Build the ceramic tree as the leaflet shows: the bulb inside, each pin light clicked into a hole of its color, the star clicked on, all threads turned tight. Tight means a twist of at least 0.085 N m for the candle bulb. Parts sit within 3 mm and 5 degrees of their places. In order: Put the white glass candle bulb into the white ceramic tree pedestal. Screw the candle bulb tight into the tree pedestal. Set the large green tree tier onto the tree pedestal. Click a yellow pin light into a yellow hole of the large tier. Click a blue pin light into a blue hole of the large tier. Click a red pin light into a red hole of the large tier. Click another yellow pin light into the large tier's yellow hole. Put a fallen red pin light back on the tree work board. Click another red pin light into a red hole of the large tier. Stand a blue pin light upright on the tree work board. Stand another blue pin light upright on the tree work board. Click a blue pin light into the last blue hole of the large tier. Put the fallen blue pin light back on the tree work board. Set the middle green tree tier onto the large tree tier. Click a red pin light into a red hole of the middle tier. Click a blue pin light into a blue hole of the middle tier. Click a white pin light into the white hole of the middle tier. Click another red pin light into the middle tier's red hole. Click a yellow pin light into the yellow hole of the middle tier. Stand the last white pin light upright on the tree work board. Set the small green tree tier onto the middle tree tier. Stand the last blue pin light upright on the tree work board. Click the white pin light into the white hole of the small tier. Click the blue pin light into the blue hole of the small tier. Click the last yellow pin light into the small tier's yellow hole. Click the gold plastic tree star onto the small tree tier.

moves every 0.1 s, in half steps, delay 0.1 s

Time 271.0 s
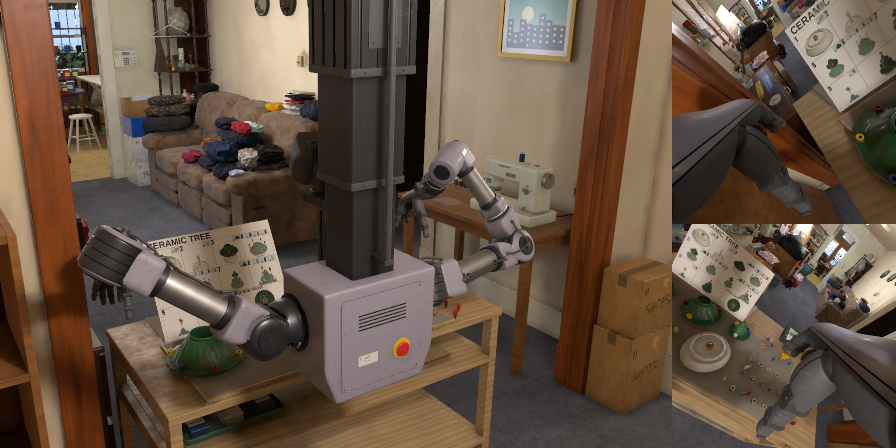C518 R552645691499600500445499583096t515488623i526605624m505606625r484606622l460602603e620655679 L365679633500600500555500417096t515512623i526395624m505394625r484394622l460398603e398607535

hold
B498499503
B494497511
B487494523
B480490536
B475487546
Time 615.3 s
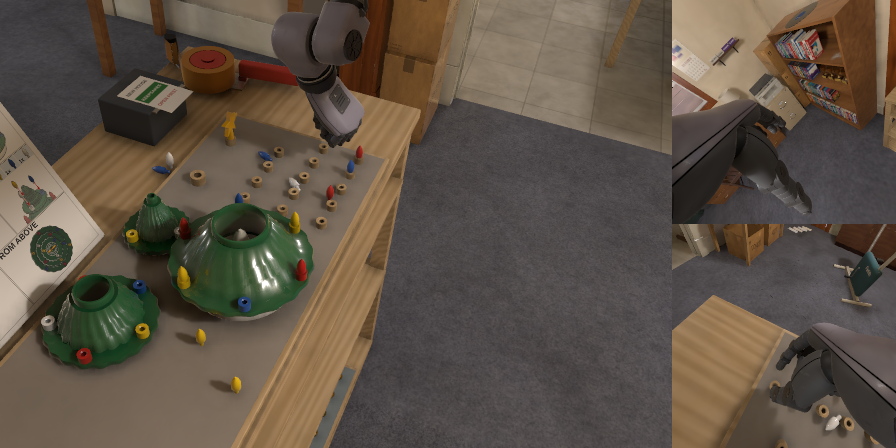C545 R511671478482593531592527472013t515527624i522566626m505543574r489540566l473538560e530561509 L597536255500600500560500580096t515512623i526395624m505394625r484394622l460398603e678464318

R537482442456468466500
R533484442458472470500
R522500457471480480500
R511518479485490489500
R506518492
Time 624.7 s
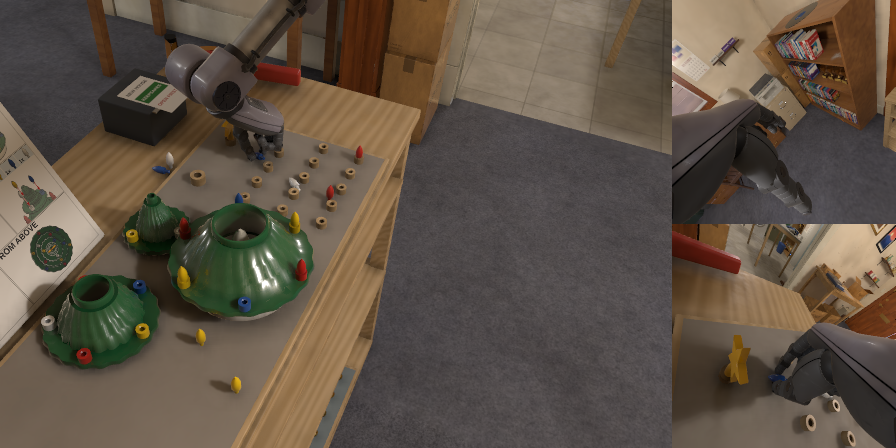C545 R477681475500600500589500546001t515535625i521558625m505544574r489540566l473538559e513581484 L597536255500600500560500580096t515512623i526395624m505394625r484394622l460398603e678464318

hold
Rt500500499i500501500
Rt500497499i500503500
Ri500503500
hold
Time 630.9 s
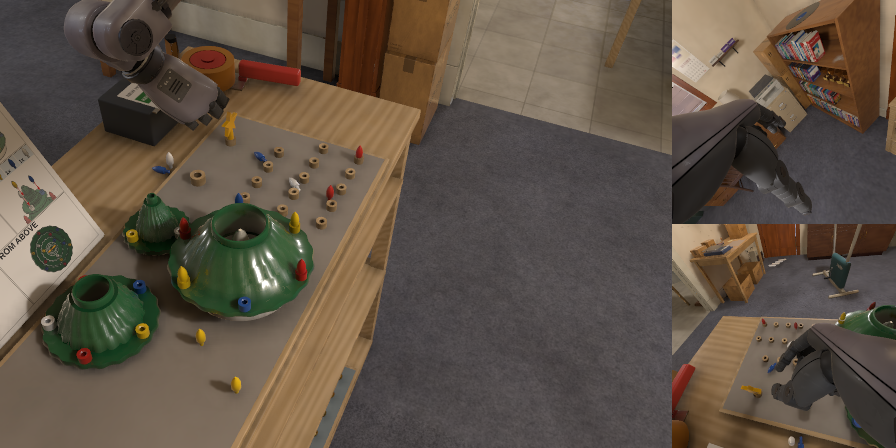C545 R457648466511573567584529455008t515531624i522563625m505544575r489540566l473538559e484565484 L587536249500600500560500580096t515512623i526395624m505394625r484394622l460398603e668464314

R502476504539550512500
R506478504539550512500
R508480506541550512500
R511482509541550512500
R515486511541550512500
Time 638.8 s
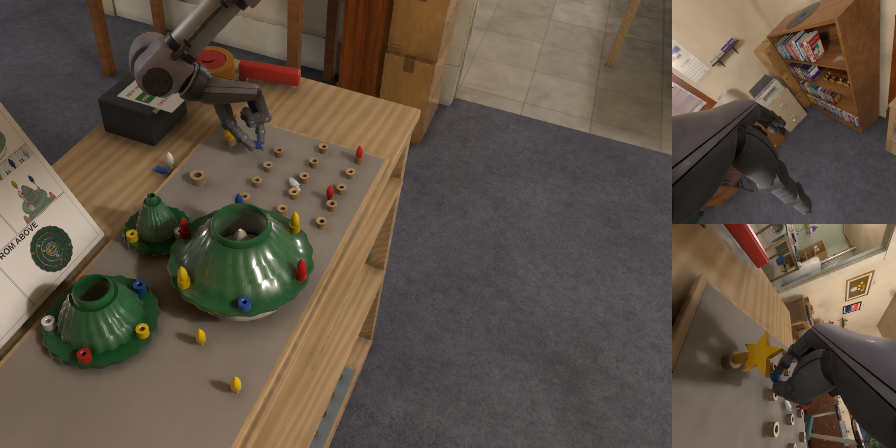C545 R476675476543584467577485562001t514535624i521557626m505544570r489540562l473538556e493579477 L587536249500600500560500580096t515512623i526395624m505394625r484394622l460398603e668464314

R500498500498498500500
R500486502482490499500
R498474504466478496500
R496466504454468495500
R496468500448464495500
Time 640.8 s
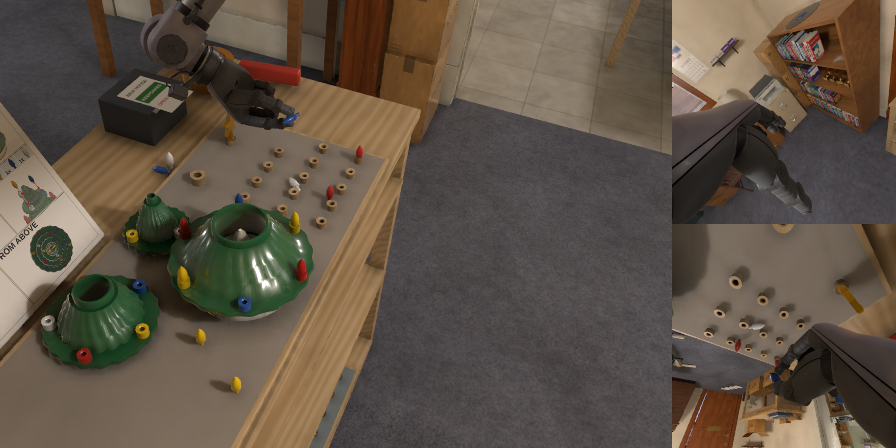C545 R490656469598504479503595531001t514535624i521557626m505544569r488541560l473539555e493567489 L587536249500600500560500580096t515512623i526395624m505394625r484394622l460398603e668464314

R530502502446464501500
R528502506446462501500
R527504511446464501500
R527506511446464501500
R527508515446462501500
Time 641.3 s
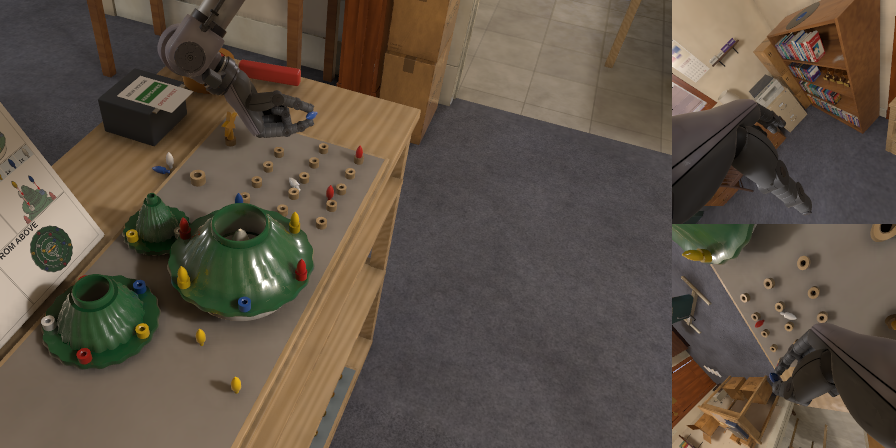C545 R498657472599502511500598482001t514535624i521557626m505544569r488541560l473539555e497568491 L587536249500600500560500580096t515512623i526395624m505394625r484394622l460398603e668464314

R523510517446462503500
R521512517446462503500
R519514519446462503500
R519516517444462503500
R515518517446464503500
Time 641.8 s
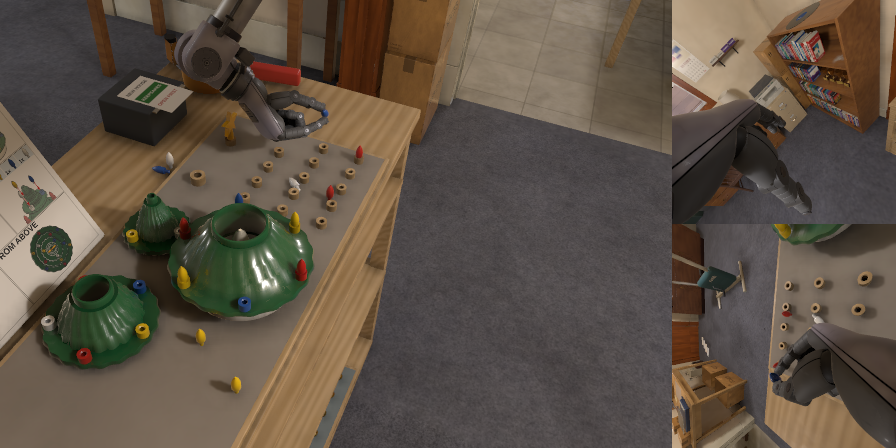C545 R503660477590517540512579440001t514535624i521557626m505544569r488541560l473539555e501569492 L587536249500600500560500580096t515512623i526395624m505394625r484394622l460398603e668464314

R513520515446462503500
R511524511446462503500
R509524510446462505500
R506524508446462505500
R504526506446462505500
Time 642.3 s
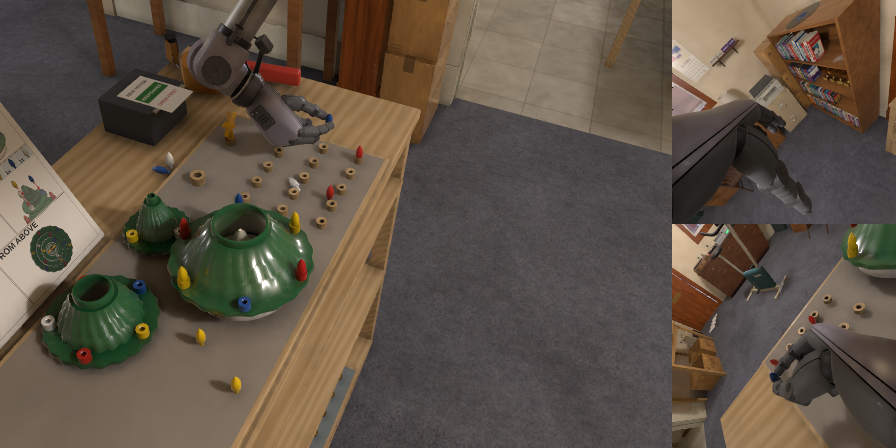C545 R506667481572544554535543417001t514535624i521557626m505544569r488541560l473539555e504572491 L587536249500600500560500580096t515512623i526395624m505394625r484394622l460398603e668464314

R502528504452468505500
R502528502460474504500
R502518502476484503500
R500508500
hold
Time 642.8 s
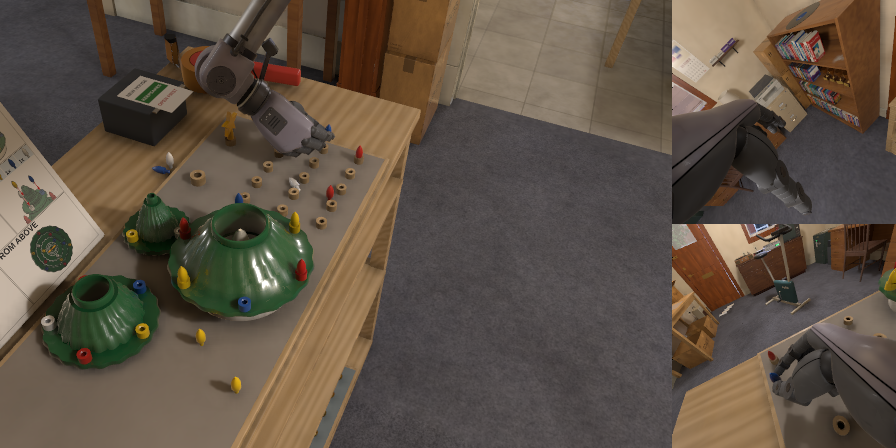C545 R506674482559563550553517417001t514535624i521557626m505544569r488541560l473539555e506575489 L587536249500600500560500580096t515512623i526395624m505394625r484394622l460398603e668464314

hold
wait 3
R498504500
R496508500
R496512498
R498512500
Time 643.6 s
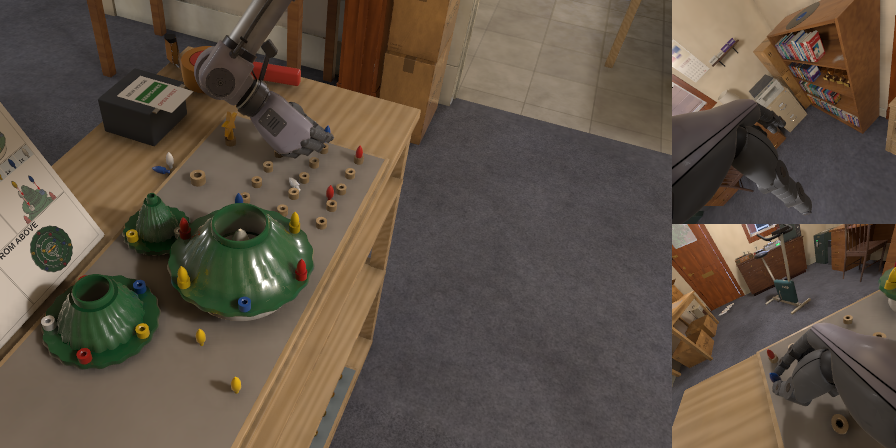C545 R505675482559563550553517417001t514535624i521557626m505544569r488541560l473539555e506576487 L587536249500600500560500580096t515512623i526395624m505394625r484394622l460398603e668464314

R498510500
R498510500
R500510500
R500508498
R500504500
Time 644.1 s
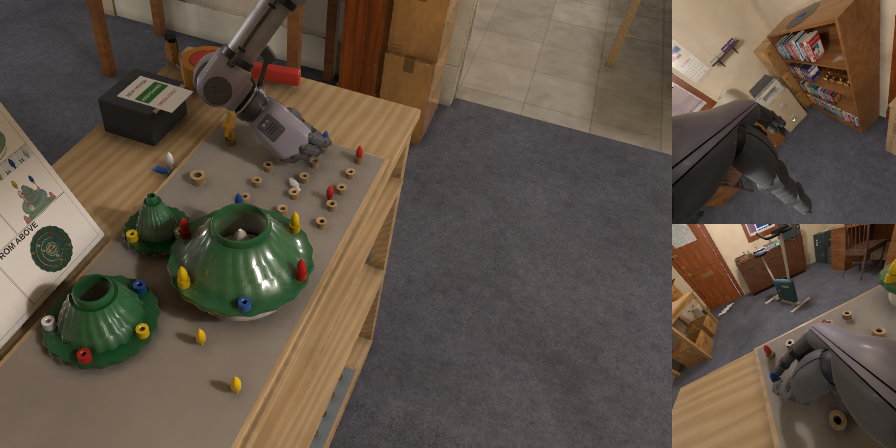C545 R505677482559563550553517417001t514535624i521557626m505544569r488541560l473539555e506579484 L587536249500600500560500580096t515512623i526395624m505394625r484394622l460398603e668464314

hold
hold
hold
R498502500
R498506498
R498504498
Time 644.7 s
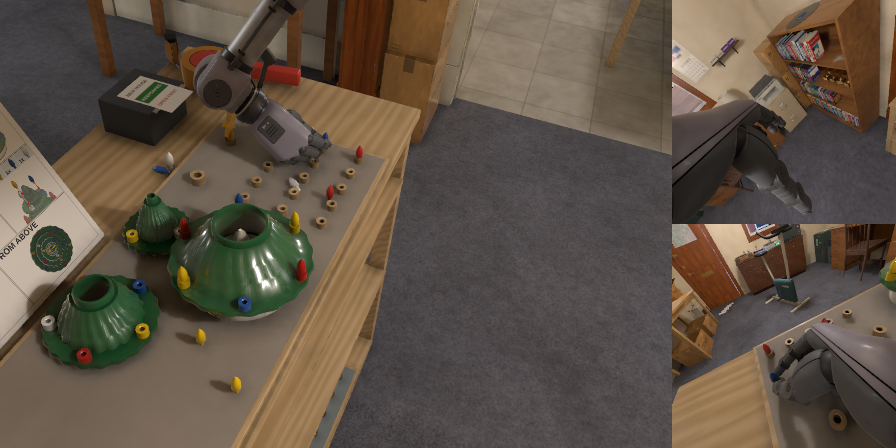C545 R505678482559563551553517417001t514535624i521557626m505544569r488541560l473539555e506580483 L587536249500600500560500580096t515512623i526395624m505394625r484394622l460398603e668464314

hold
hold
hold
hold
hold
hold
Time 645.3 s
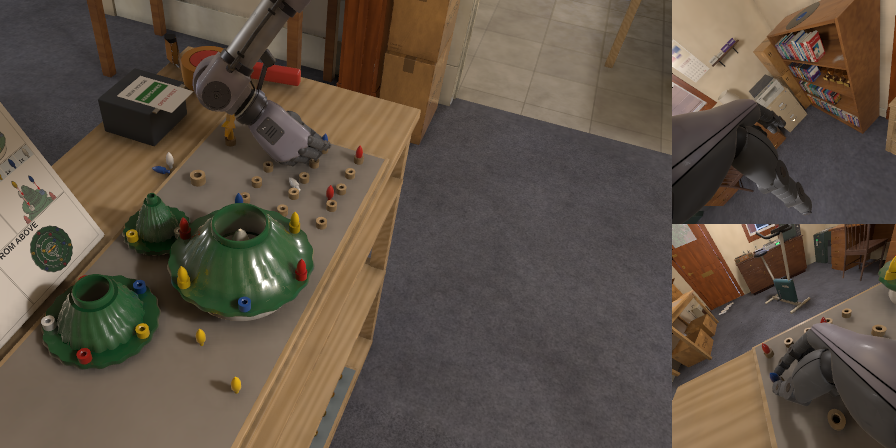C545 R504679481559563551553517417001t514535624i521557626m505544569r488541560l473539555e506581483 L587536249500600500560500580096t515512623i526395624m505394625r484394622l460398603e668464314

R498502500
hold
hold
hold
Rt500504499i500497499
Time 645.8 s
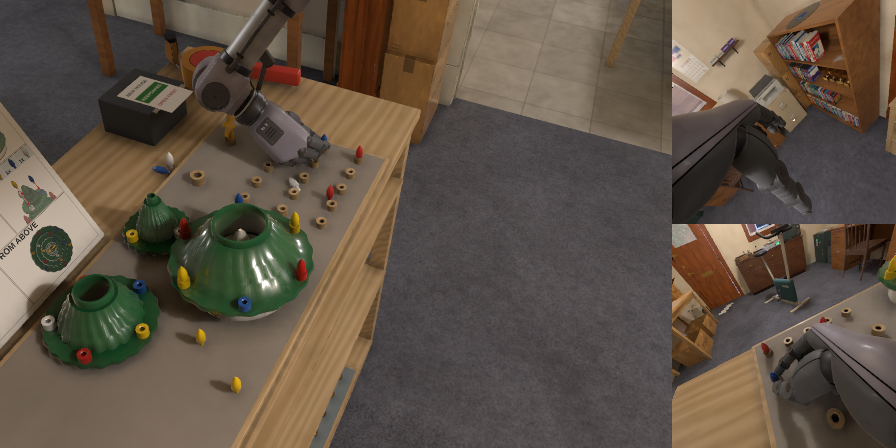C545 R504679481559563551553517417001t514535624i521557626m505544569r488541560l473539555e506581482 L587536249500600500560500580096t515512623i526395624m505394625r484394622l460398603e668464314

Rt500501500i500499500
Rt500499500i500501500
hold
Rt500499500i500501500
Rt500499500i500501500
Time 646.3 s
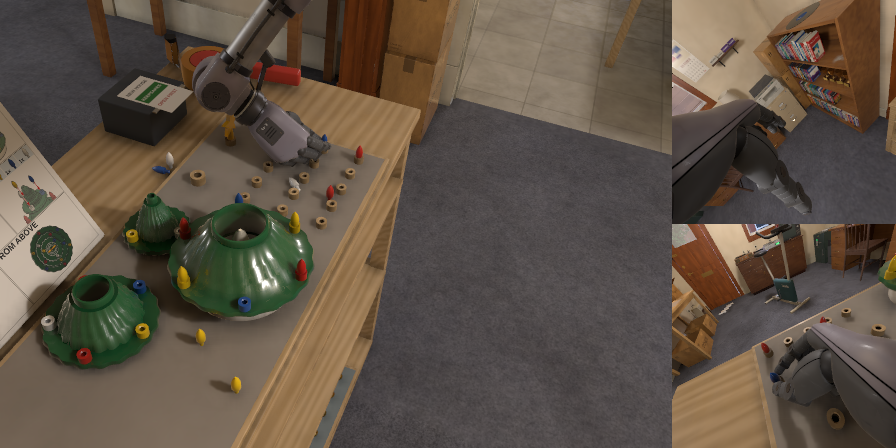C545 R504679481559563551553517417003t514533625i521558626m505544569r488541560l473539555e506581482 L587536249500600500560500580096t515512623i526395624m505394625r484394622l460398603e668464314

Rt500497500i500503500
Rt501494500i501507500m500500502r500499502l500500501
Rt501493500i501508500m500500503r500499503l500499503
Rt501496500m500500504r500499504
Rm500500503r500500503l500499503
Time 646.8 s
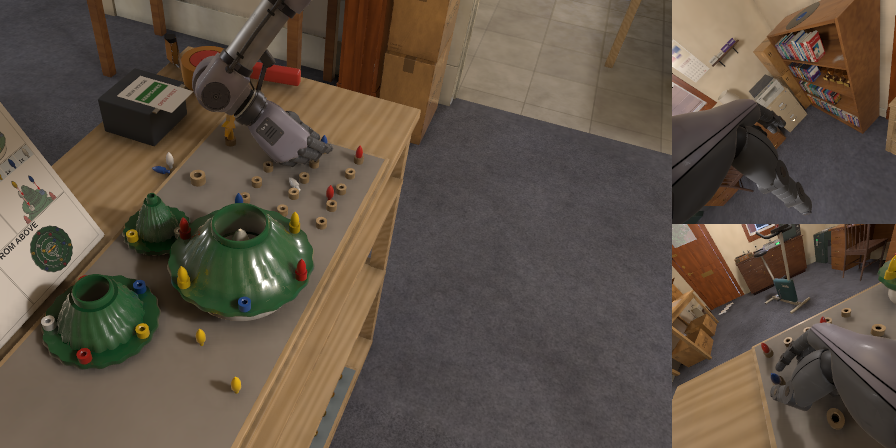C545 R504679481559563551553517417013t515527625i522566626m505544571r489540563l473538558e506581482 L587536249500600500560500580096t515512623i526395624m505394625r484394622l460398603e668464314

Ri500500499m500500502r500500502
Rm500500502r500500502
hold
R500496500498498500500
R500486500494488504500
R502476500489474511500
R506476500483460517500
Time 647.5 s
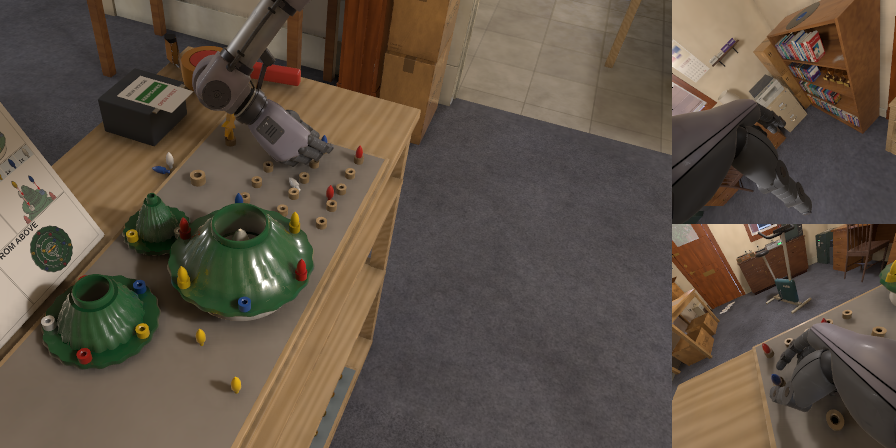C545 R504677481554566552558516420013t515527625i522566625m505544574r489540566l473537559e507577487 L587536249500600500560500580096t515512623i526395624m505394625r484394622l460398603e668464314

R510482499477450519500
R510486499471444518500
R508486502469442514500
R506488504467442512500
R506490504466442508500
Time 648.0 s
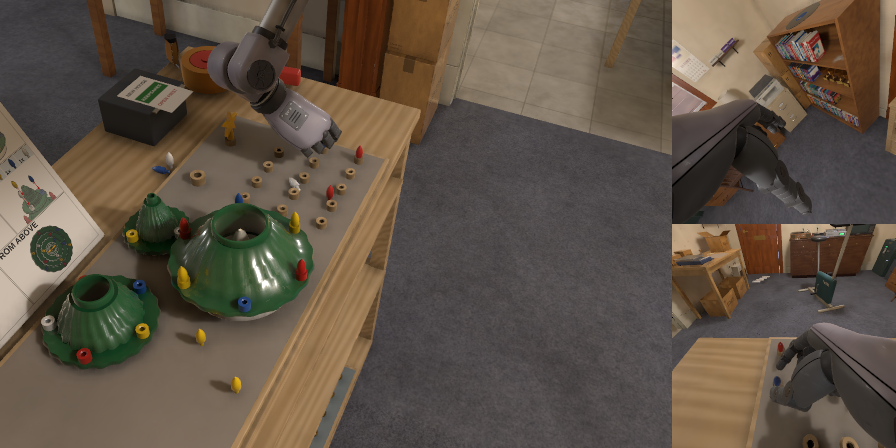C545 R505673481521583552584512447013t515527625i522566625m505544574r489540566l473537559e512570496 L587536249500600500560500580096t515512623i526395624m505394625r484394622l460398603e668464314

R506490506466444504500
R508488506466444502500
R506488508466442498500
R506490508468442494500
R504492508467442492500
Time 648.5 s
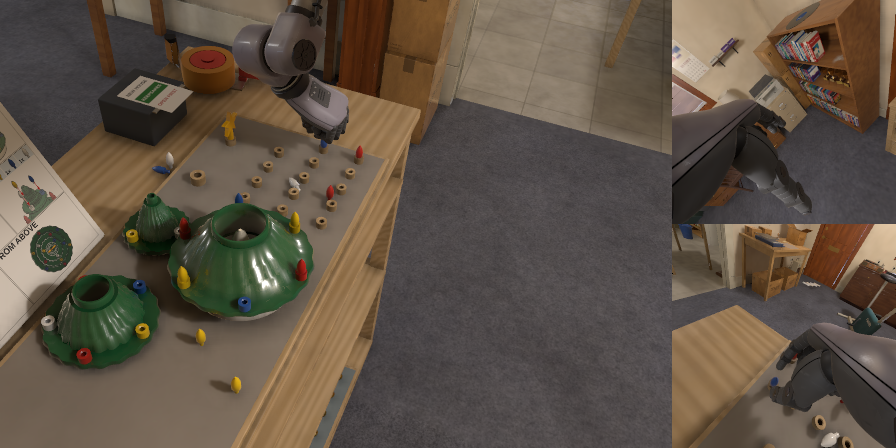C545 R505671482496596528600506494013t515527625i522566625m505544574r489540566l473537559e517562503 L587536250500600500560500580096t515512623i526395624m505394625r484394622l460398603e668464314

R504494508469444490500
R502502506473454487500
R502510504481466489500
R502508502490480493500
R502504500
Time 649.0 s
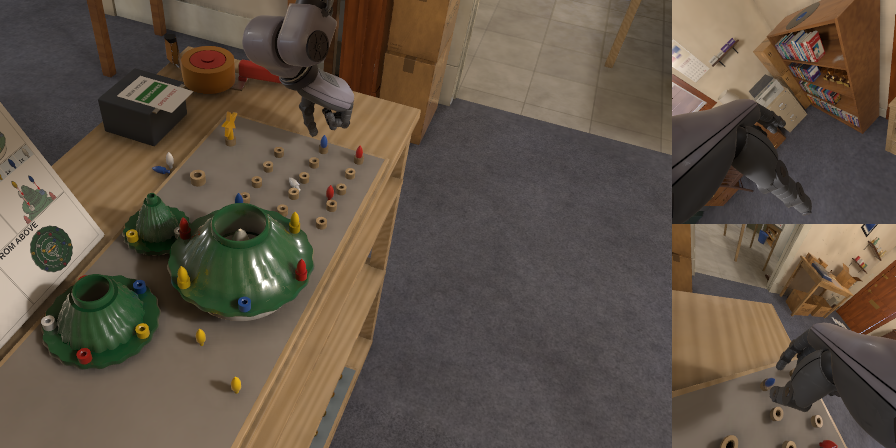C545 R506671482499600501593501536013t515527625i522566625m505544574r489540566l473537559e518559505 L587536249500600500560500580096t515512623i526395624m505394625r484394622l460398603e668464314

hold
hold
hold
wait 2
R500516502
R502530502
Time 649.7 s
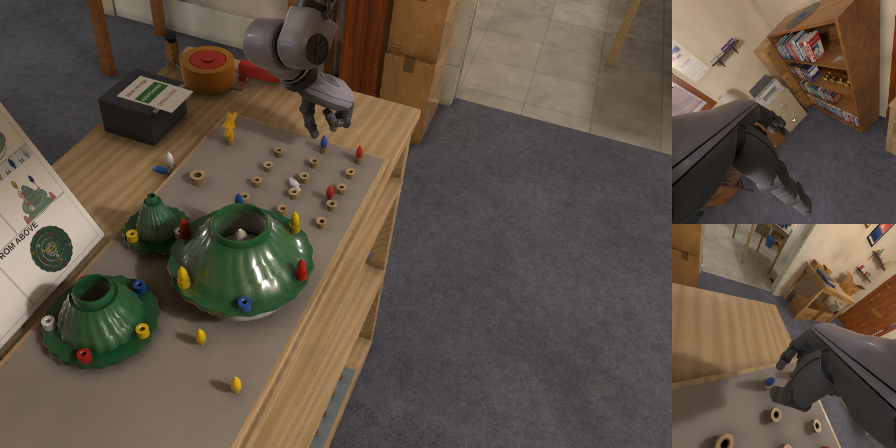C545 R506672482500600500592500539013t515527625i522566625m505544574r489540566l473537559e519560504 L587536249500600500560500580096t515512623i526395624m505394625r484394622l460398603e668464314

R504534498
R502526498
R500516500
hold
hold
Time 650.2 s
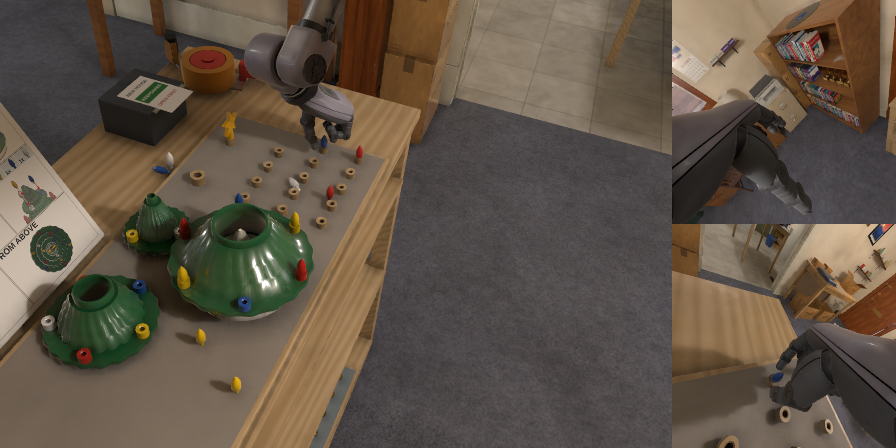C545 R507678482500600500592500539013t515527625i522566625m505544574r489540566l473537559e523567500 L587536249500600500560500580096t515512623i526395624m505394625r484394622l460398603e668464314

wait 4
Rt500504500i500498501
Rt500506500i500496501
Ri500495500
Rt500505500i499493500
Rt500505500i499493500
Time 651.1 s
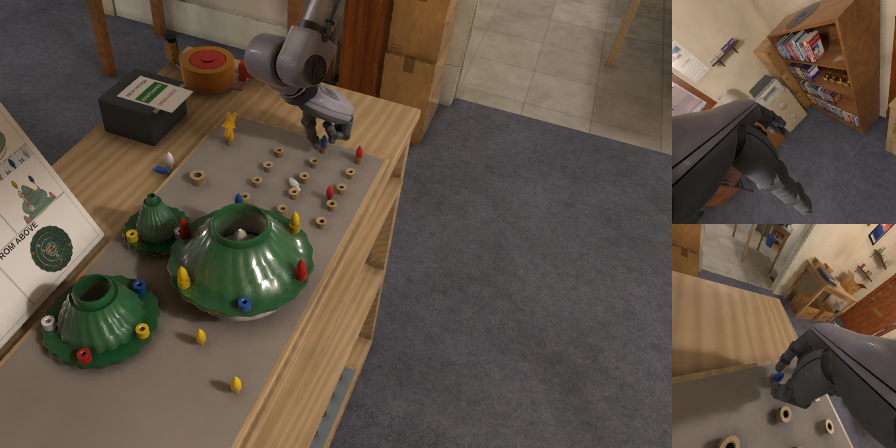C545 R507678482500600500592500539007t515532625i522563626m505544574r489540566l473537559e523567500 L587536249500600500560500580096t515512623i526395624m505394625r484394622l460398603e668464314

Rt500505500i499494500
Rt500501499
Rt501506498i500492497m500500499r500500499
Rt501511496i499487495m500500497r500500497l500500498
Rt502516495i499485494
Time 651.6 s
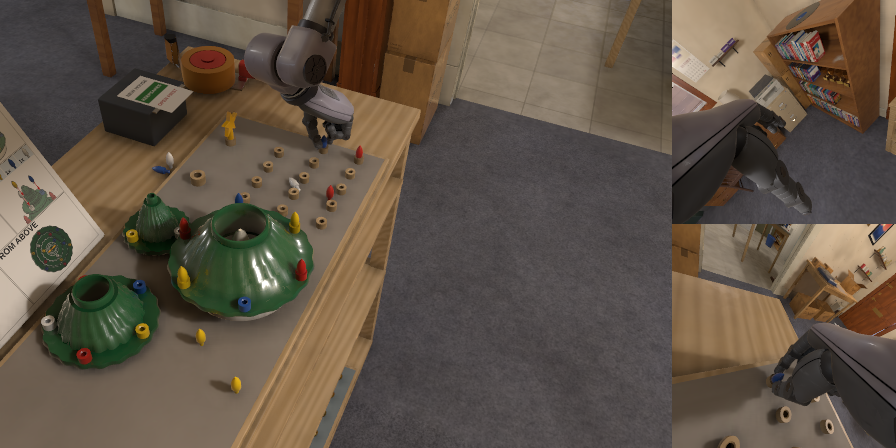C545 R507678482500600500592500539001t515534624i521557626m505544574r489540566l473537559e523567500 L587536249500600500560500580096t515512623i526395624m505394625r484394622l460398603e668464314

R500494500m500500497r500500497l500500497
R498482500t503516495m500500497r500500497
R498470500i499485494m500500497l500500498
R498462500t504515495m500500497r500500497l500500498
R500468500
